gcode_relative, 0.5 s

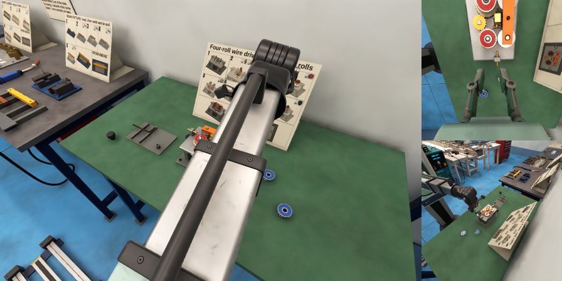R 690 117 162, 0 16 -99, 100 0 0, 30. Base. Camera 343 -3 546, 58 37 -72, 52 -85 -2

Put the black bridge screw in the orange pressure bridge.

G91 G1 X-4.1 Y-13.9 Z-67.5 A0.9 B-0.2 C0.0 S30.2
